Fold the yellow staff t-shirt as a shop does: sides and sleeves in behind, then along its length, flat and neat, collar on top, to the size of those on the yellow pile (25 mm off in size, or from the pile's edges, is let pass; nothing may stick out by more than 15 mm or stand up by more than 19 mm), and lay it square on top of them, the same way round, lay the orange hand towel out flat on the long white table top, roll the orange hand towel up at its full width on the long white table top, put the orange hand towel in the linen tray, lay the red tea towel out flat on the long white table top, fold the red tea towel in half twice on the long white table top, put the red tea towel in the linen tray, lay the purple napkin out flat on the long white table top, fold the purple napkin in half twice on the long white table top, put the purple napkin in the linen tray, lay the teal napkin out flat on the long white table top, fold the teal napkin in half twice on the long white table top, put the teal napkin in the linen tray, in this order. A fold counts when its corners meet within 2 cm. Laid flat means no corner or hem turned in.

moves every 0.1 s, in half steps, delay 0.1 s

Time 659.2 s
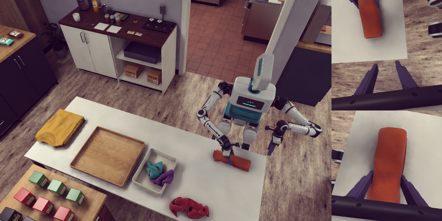C550 R638930470539591484464500407073e578877547 L700893469490596475536527589051e776855491

hold
hold
R500500500500500500490
R500500500500500500490
R500500500500500500496
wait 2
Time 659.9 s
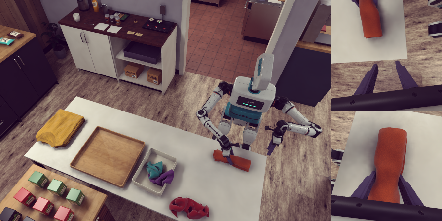C550 R638930470540591484464500407063e578877547 L700893469490596475536527589051e776855491

hold
R500500500500500500490
R500500500500500500490
R500502500500500500496
hold
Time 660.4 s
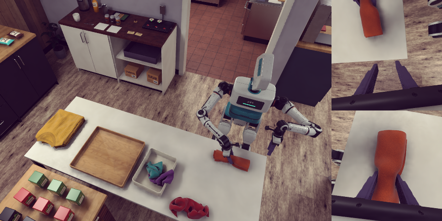C550 R638930470540590484464500407047e578877547 L700893469490596475536527589051e776855491

R500502500500500500490
R500500500500500500490
R500500502500500500495
hold
hold
